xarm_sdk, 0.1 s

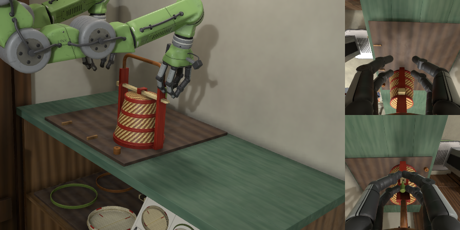R 618 -221 1018, 1 20 -98, -100 0 -1, 0, tips 18 -6 146, 18 5 146, -18 12 146, -18 -12 146. L 617 163 1014, 0 -7 -100, 100 0 0, 40, tips 19 28 147, 18 -28 147, -18 -28 147, -18 28 147. Base. Camera -326 -1183 1405, 67 67 -33, 72 -68 8
right.set_servo_cartesian([618.0, -220.6, 1017.8, -179.7, 11.3, -89.8])
right.set_gripper_position(0)
right.move_thumb(18.4, -6.2, 146.1)
right.move_index(18.4, 4.9, 146.3)
right.move_middle(-18.4, 12.0, 146.0)
right.move_ring(-18.4, -11.9, 146.0)
left.set_servo_cartesian([617.0, 162.7, 1014.3, 179.8, 4.2, 89.9])
left.set_gripper_position(269)
left.move_thumb(18.6, 27.9, 146.9)
left.move_index(18.4, -28.0, 146.7)
left.move_middle(-18.4, -28.1, 146.9)
left.move_ring(-18.4, 27.6, 146.7)
base.move(0.0, 0.0, 0.0)

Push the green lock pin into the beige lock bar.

right.set_servo_cartesian([617.2, -219.6, 1016.4, -179.7, 11.3, -89.8])
right.move_thumb(18.4, 2.2, 142.0)
right.move_index(18.4, -8.0, 140.3)
right.move_middle(-18.4, -1.4, 140.4)
right.move_ring(-18.4, 1.4, 140.4)
left.set_servo_cartesian([617.4, 162.6, 1014.1, 179.8, 4.2, 89.9])
left.set_gripper_position(270)
left.move_thumb(18.6, 28.0, 146.9)
left.move_index(18.4, -28.1, 146.6)
left.move_middle(-18.4, -28.6, 146.9)
left.move_ring(-18.4, 27.8, 146.7)
base.move(-0.1, 0.0, 0.0)
